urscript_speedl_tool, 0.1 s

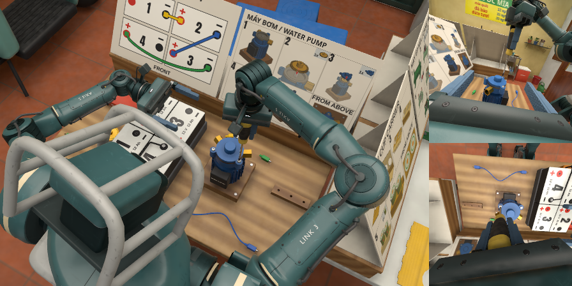R 101 849 553, 0 100 0, -98 0 19, 29. L -54 919 667, 88 0 -47, -47 0 -88, 110. Base. Camera 1163, 3 85 52, 100 -3 0

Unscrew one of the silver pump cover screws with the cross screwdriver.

speedl(in_tool([-0.004, -0.003, 0.013, 0.00, 0.00, 0.00]), a=5) # right
rq_move(255) # right
speedl(in_tool([0.000, 0.000, 0.000, 0.00, 0.00, 0.00]), a=5) # left
rq_move(0) # left
set_base([0.000, 0.000, 0.00])
